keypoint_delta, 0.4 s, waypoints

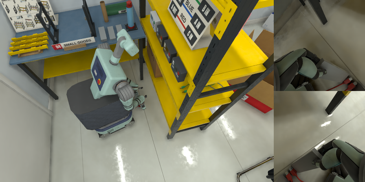R -5 1672 760, -15 90 41, 41 43 -81, 8, tips 14 29 104, 18 49 105, 4 50 105. L -84 1671 938, 15 92 -37, 34 -40 -85, 8, tips 13 -28 104, 17 -49 105, 3 -49 105. Base. Camera 1829, -4 86 50, 100 5 0

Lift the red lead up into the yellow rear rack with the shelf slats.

R497499505505506491499498505t502519492i499487494m500495498 L504500494497503507503497493t501482493i500512495m501507497 B501500500
